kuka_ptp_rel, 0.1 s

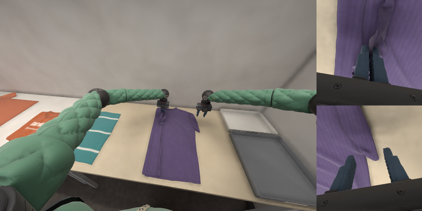R joints 90 41 -116 88 -90 63 -133, 843 -277 143, 0 0 -100, 0 -100 0, 47. L joints 75 22 -98 72 78 -74 52, 900 69 91, 0 4 -100, -1 -100 -4, 4. Torso joints 856. Base. Camera 153 9 823, 75 10 -66, 13 -99 0

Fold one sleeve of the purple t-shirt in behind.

L: PTP_REL {A1 0.11, A2 -1.09, A3 -0.35, A4 -0.78, A5 -0.51, A6 -0.85, A7 0.75}
L: GRIP(1.9)
